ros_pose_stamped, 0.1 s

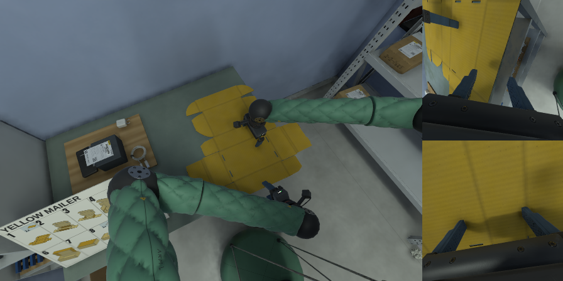R 674 -188 815, 0 1 -100, 100 0 0, 110. L 415 -111 843, 64 0 -77, -77 0 -64, 60. Base. Camera 393 127 1655, 37 -14 -92, -43 -90 -3
right_pose: {position: {x: 0.6738, y: -0.1881, z: 0.8151}, orientation: {x: -0.708, y: -0.706, z: -0.003, w: 0.003}}
right_gripper: {position: 0.1096}
left_pose: {position: {x: 0.4146, y: -0.1109, z: 0.8433}, orientation: {x: -0.664, y: 0.666, z: -0.242, w: 0.240}}
left_gripper: {position: 0.0600}
base: {forward: 0.0000, left: 0.0000, turn_left: 0.000}

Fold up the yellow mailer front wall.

right_pose: {position: {x: 0.6623, y: -0.2066, z: 0.8106}, orientation: {x: -0.707, y: -0.707, z: -0.003, w: 0.000}}
left_pose: {position: {x: 0.4147, y: -0.1109, z: 0.8433}, orientation: {x: -0.664, y: 0.666, z: -0.242, w: 0.240}}
